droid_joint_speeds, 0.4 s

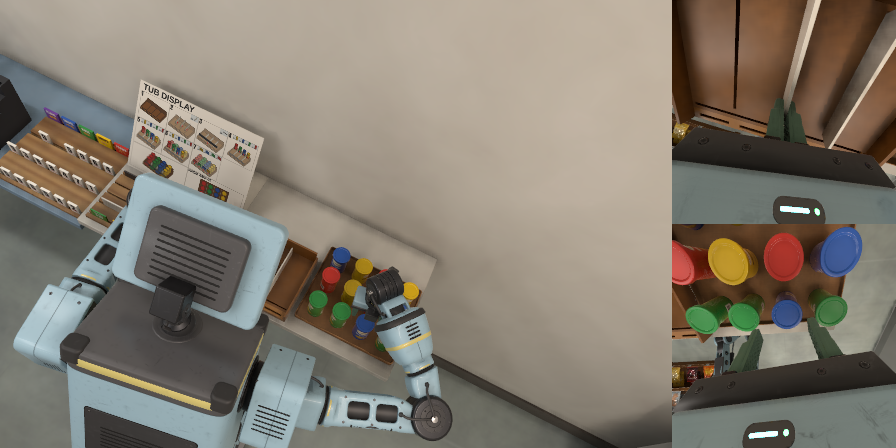R joints 75 83 -33 127 -84 106 -137, 360 -402 1001, 0 0 -100, 0 -100 0, 63. L joints 117 1 -98 94 -94 92 -95, 424 -44 897, 8 16 -98, -14 -97 -17, 3. Torso joints 412. Base. Camera -171 -263 2335, 50 2 -86, 28 -95 14

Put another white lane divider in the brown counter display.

[0.00, 0.01, 0.00, 0.01, 0.01, 0.00, 0.00, 0.43, -0.03, 0.04, 0.03, 0.03, 0.03, -0.03, 0.00, 1.00, 0.000, 0.000, 0.000, 0.000]
